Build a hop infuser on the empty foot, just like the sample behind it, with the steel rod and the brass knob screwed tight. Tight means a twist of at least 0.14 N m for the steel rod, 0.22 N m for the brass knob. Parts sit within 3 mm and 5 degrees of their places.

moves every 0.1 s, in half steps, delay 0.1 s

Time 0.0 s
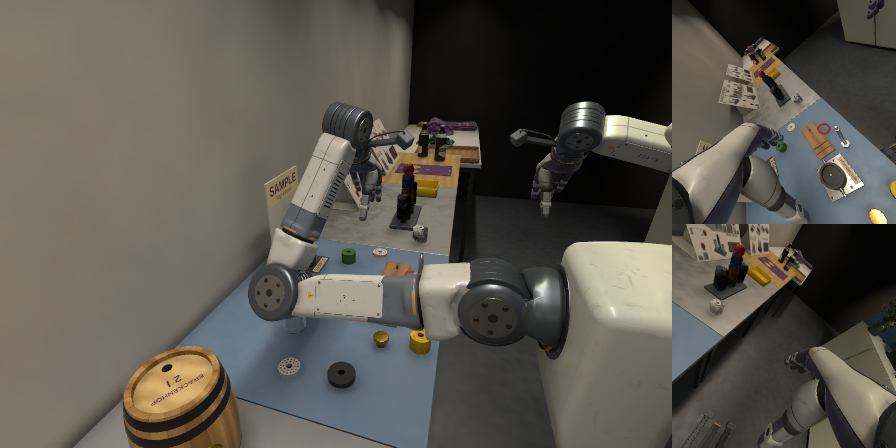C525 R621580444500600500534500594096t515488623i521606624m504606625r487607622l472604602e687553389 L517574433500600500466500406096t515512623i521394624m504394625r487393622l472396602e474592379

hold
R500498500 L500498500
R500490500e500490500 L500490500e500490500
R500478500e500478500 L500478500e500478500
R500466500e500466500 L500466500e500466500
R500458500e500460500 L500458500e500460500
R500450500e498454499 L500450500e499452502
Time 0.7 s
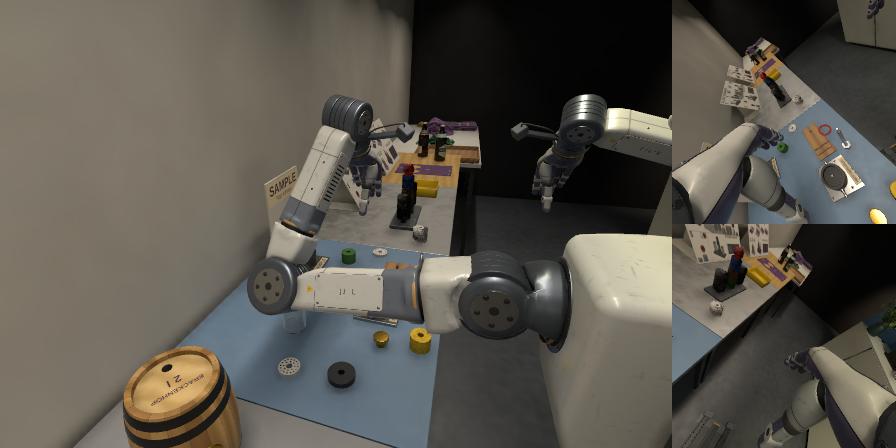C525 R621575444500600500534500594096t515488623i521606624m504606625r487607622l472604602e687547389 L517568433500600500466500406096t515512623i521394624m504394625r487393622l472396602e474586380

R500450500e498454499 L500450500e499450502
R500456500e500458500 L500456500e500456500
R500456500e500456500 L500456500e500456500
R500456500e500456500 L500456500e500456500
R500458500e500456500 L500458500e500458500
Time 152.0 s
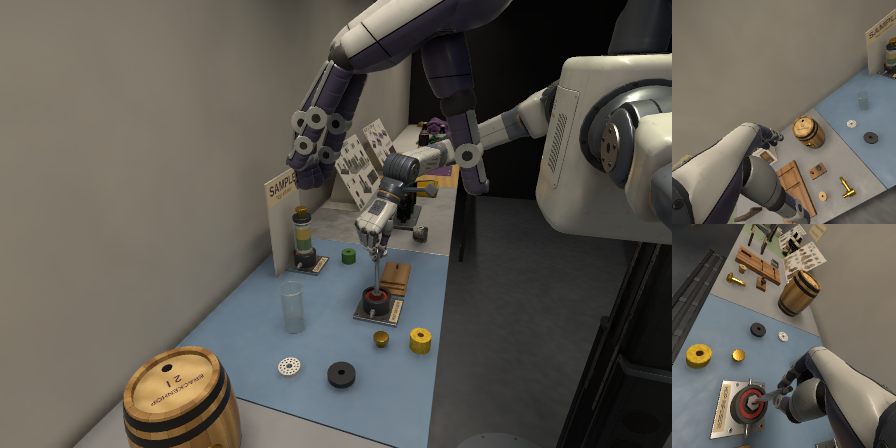C525 R523610439501600501418501443000t515537624i516557625m507545563r490543556l478542551e592565518 L511519314500600500594500466096t515512623i521394624m504394625r487393622l472396602e564537270

R497500500500578500500
R497500500502578501500
R499502502502580501500
R500500500502570501500
R500500500501556498500e478524458
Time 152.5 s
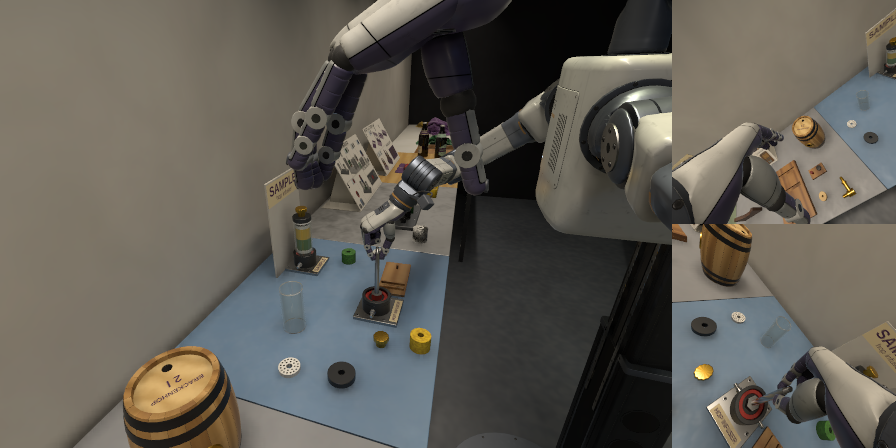C525 R522609439500600500400500506000t515536624i516557625m507545563r490543556l478542551e590576508 L511519314500600500594500466096t515512623i521394624m504394625r487393622l472396602e564537270

R500500500501536498500
hold
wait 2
Rt503513496i502488496
Rt500499500i500499500
Rt500498500i500502500
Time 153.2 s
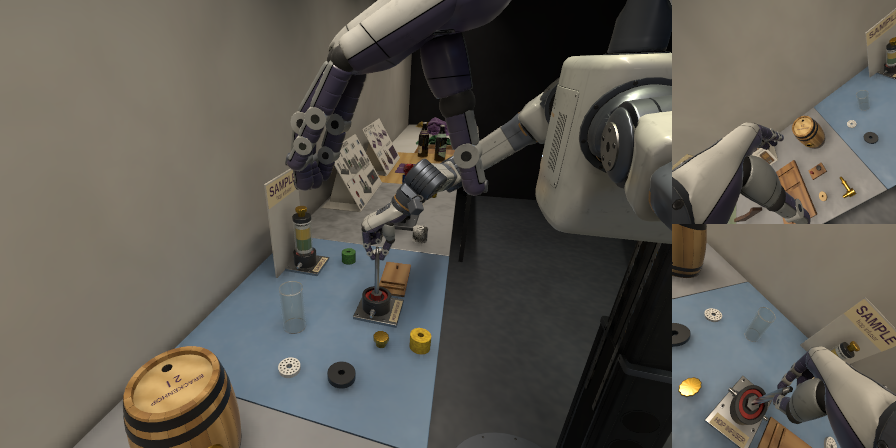C525 R522609439501600500402500522000t515536624i516557626m507545563r490543556l478542551e588578504 L510519314500600500594500466096t515512623i521394624m504394625r487393622l472396602e564537270

Rt500496500i499504500
Rt500491500i499510499m500500502r500499502l500499501
Rt501490500i499511499m500497504r500500504l500499503
Rt501494500i500507500m500499507r500499504l500499503
Rm500500504r500497504l501498505
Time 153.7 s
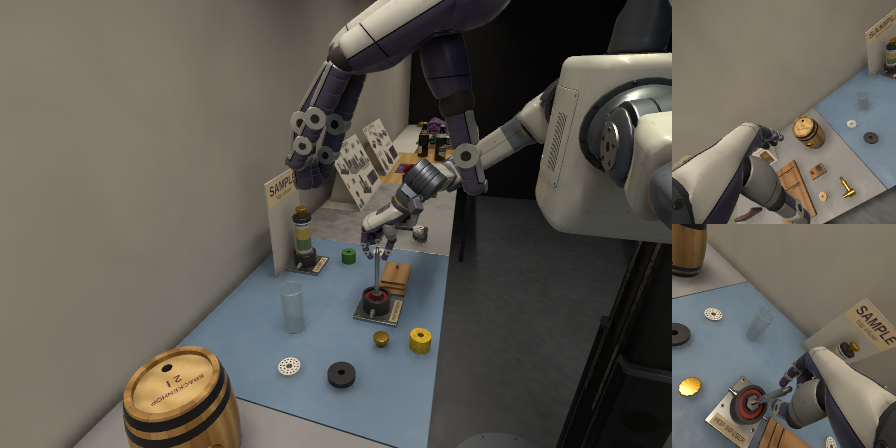C525 R522609439501600500402501522015t515526624i515568625m507543566r490543559l478541553e588578504 L510519314500600500594500466096t515512623i521394624m504394625r487393622l472396602e564537270

R500500500500490500500m500501506r500498504l500500503
R500502500500472500500i500499500m500500502r500498504l500500503
R499502502500448500500m500500502r500500502l500500502
R500500503500424500500m499500502r500500502
R500500503500410500500r500500502l500500501
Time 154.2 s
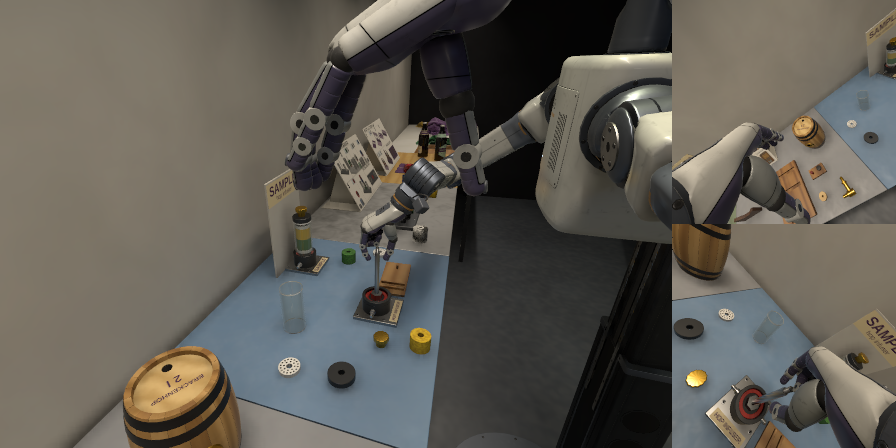C525 R522610439501600501400501496016t515525624i515569626m507543571r490540564l478540558e591573511 L510519314500600500594500466096t515512623i521394624m504394625r487393622l472396602e564537270

R502500501498404499500m500500502r500500502l501500501
R500498500498402499500
R498498499497402500500
R497498497497404500500m500501501l500499501
R497498500497406500500
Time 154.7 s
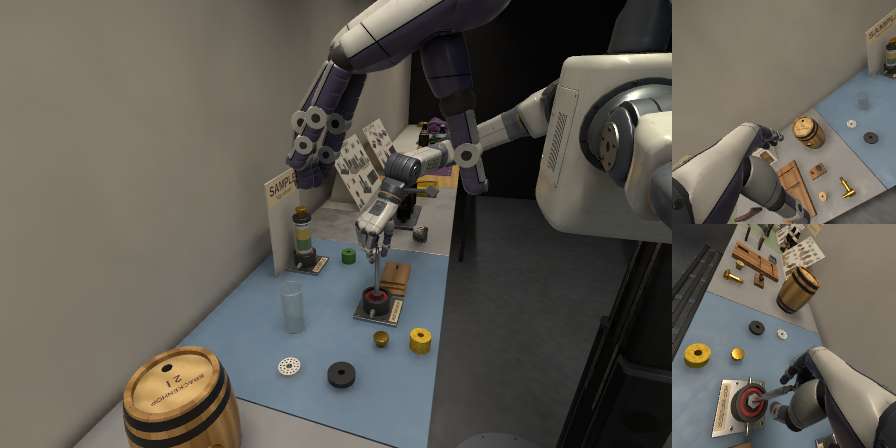C525 R523610439500600502437502422016t515525624i515569626m507543573r490540566l479540559e590560519 L510519314500600500594500466096t515512623i521394624m504394625r487393622l472396602e564537270

R500498500498406499500
R500500500498404499500
R498498499498404499500
R498498499498404499500
R498498499500404500500
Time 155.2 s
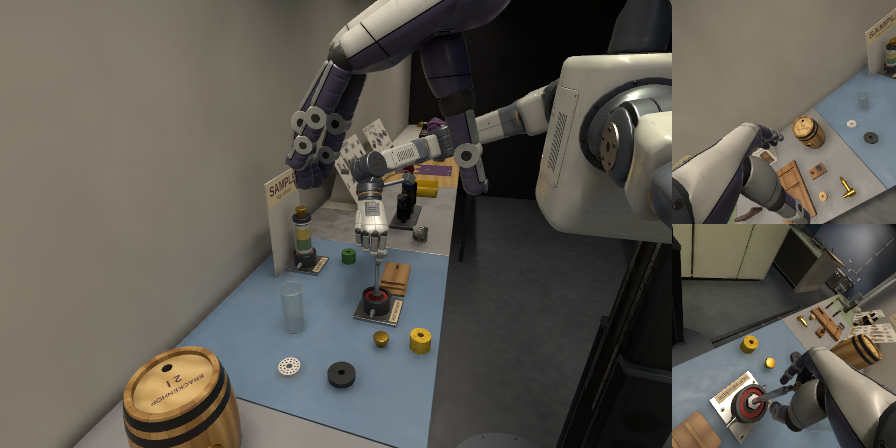C525 R523610439499600501517501401016t515525624i515569626m506544574r490540566l479539560e577557511 L510519314500600500594500466096t515512623i521394624m504394625r487393622l472396602e564537270

R500500500500402500500e434482439
R500500500500412500500
R500500500500430500500
R500502500503452500500
R499502502503478500500
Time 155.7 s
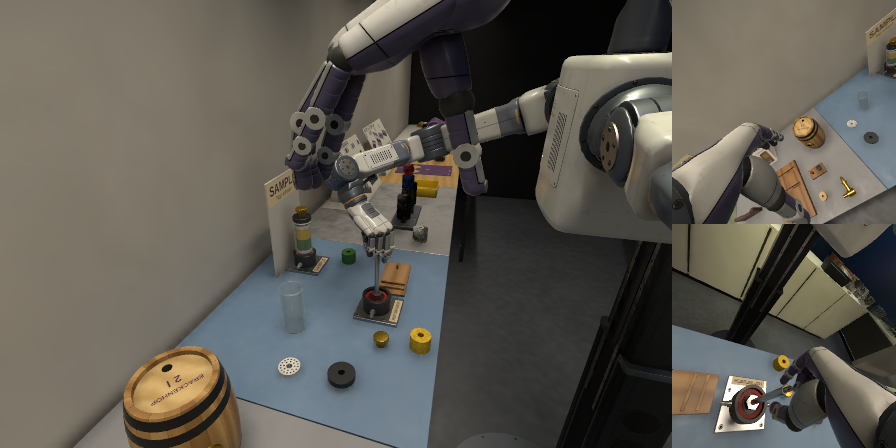C525 R523609439499600499579500438016t515525624i515569626m506544574r490540566l479539560e565554498 L510519314500600500594500466096t515512623i521394624m504394625r487393622l472396602e564537270

R500500500
R500500500500500500500
R500500500t500504500i500495500
hold
Rt500504500i500495500
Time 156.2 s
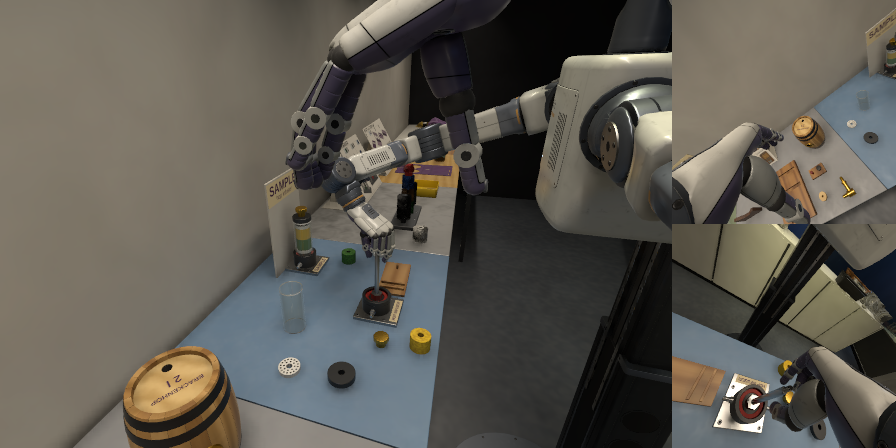C525 R522610439499600500582501443013t515527624i515566626m506544574r490540566l479539560e564554497 L510519314500600500594500466096t515512623i521394624m504394625r487393622l472396602e564537270

Rt500504500i500494500
Rt500504500
Ri501494500
Rt500504500i501494500
Rt499504500i500499499
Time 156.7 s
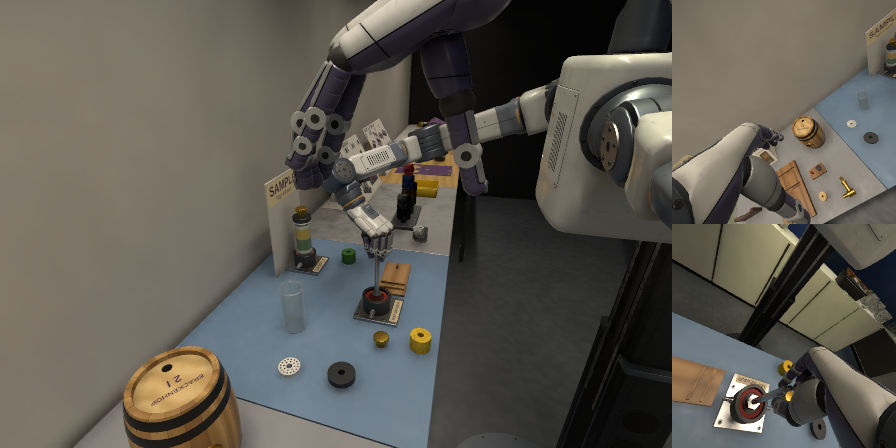C525 R522610439499600500582501443004t515532624i516560626m506544574r490540566l479539560e564554497 L510519314500600500594500466096t515512623i521394624m504394625r487393622l472396602e564537270

Rt500504500i500500499
R499500502t499500500i501496499
Rt501508497i502486496m500500499r500501499l500501499
Rt502517494i504477492m500500497r500500497l501500497
Rt503524490i505472487l501500497
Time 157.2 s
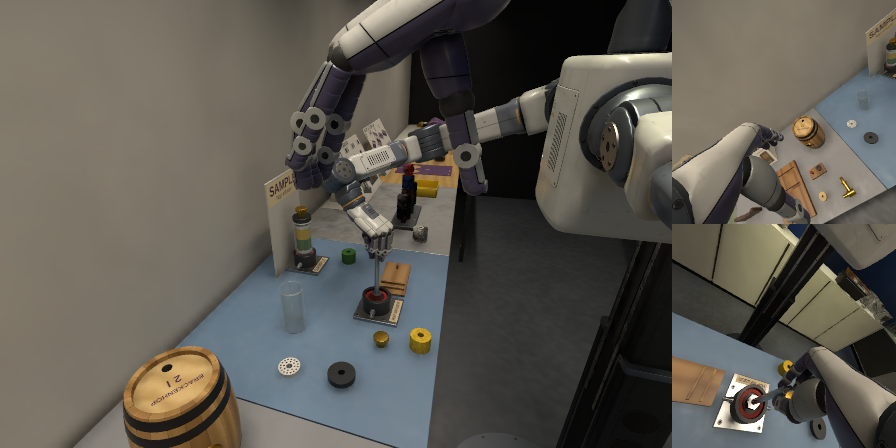C525 R523610439499600500582500443000t515536624i516558626m506544574r490540566l479539559e564554497 L510519314500600500594500466096t515512623i521394624m504394625r487393622l472396602e564537270

Rm500500497r500500497l501500497
Ri501474487m500500497r500500497l501500497
Rt505523490m500500497r500500497
Rt507523490i504474488m500500497r500500497l500500498
Rm500500497r500500497l500500498
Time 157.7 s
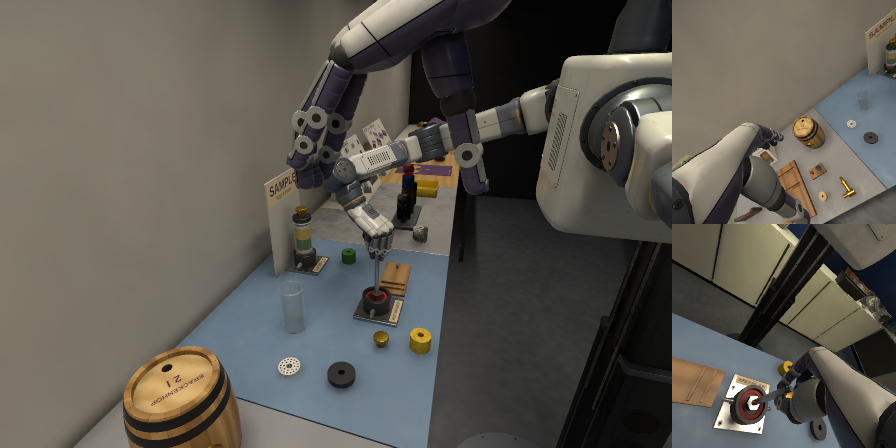C525 R523610439499600500582500443000t512536624i516556626m507544569r490540561l480539555e564554497 L511519314500600500594500466096t515512623i521394624m504394625r487393622l472396602e564537270

hold
R497500500500502500500t507523490m500500497r500501498l500501498
R497498500500514500500
R497498500500530500500m500500497
R497500500500550503500t507524490m500501498r499501499l500501499e529504537
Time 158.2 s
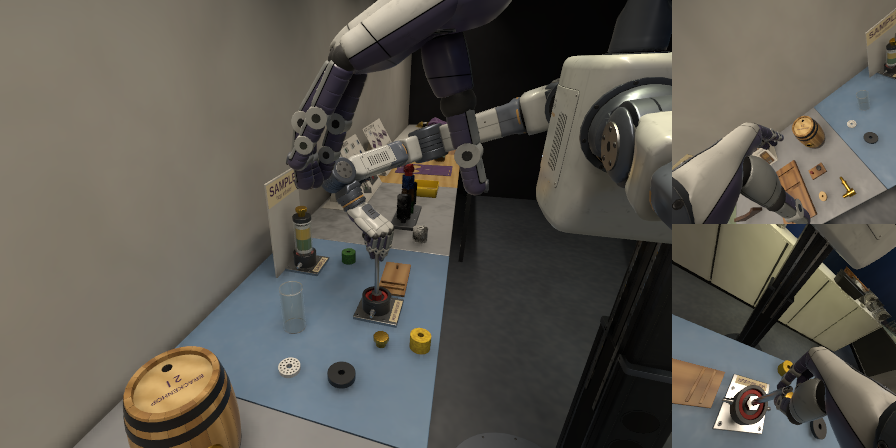C525 R523610439500600500579500438000t513536624i517556626m507544565r491540558l479540552e565554499 L511519314500600500594500466096t515512623i521394624m504394625r487393622l472396602e564537270

R497500500500568503500
R499500502500576500500
R499500502500578500500t507524490r500501499l500501500
R499500502499578502500
R499500502499580502500e554502548
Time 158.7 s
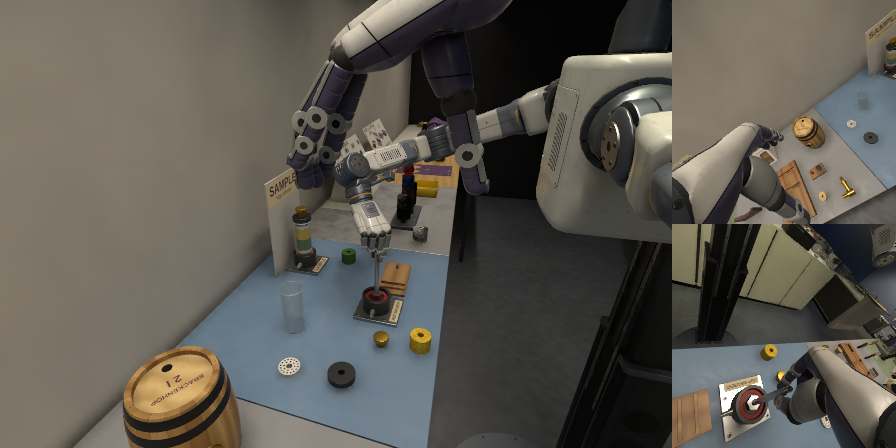C525 R523610439500600501530501405000t514536624i517556626m507545563r490542557l478541551e577557511 L510519314500600500594500466096t515512623i521394624m504394625r487393622l472396602e564537270

R499500502499580502500
R500500503500580500500
R500500503500578500500t508524490r500501499
R499500502500578500500
R499500502499578502500
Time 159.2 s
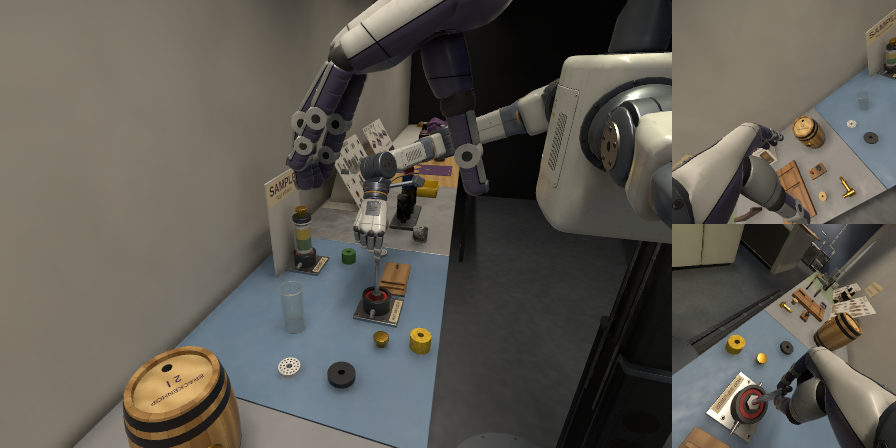C525 R522610439501600501462501408000t515536624i517556626m507545563r490542556l478542551e587557519 L510519314500600500594500466096t515512623i521394624m504394625r487393622l472396602e564537270

R502502501500578503500
R502502501502578501500
R500500500500580500500
R500500500500580500500
R501500498500578500500
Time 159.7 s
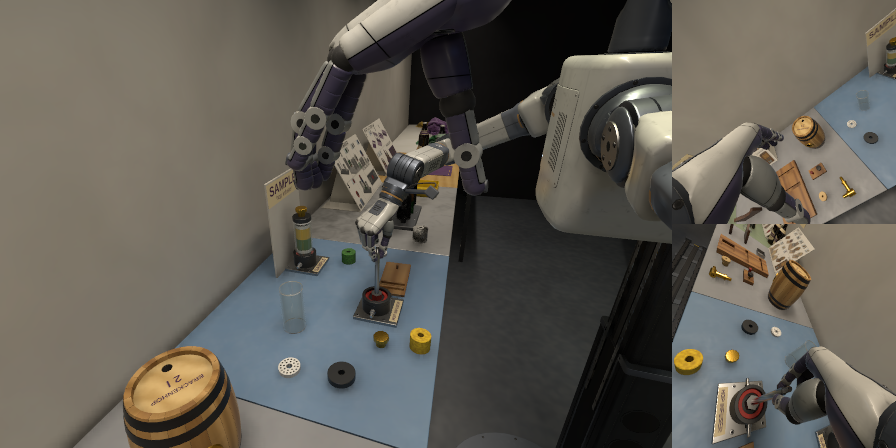C525 R522610439500600500412501453000t516536624i517556626m507545563r490543556l478542551e592565517 L510519314500600500594500466096t515512623i521394624m504394625r487393622l472396602e564537270

R501500498500578500500e481542458
R501502498501576498500
R500502497501564498500
R500500497503548500500
R500500497503526500500
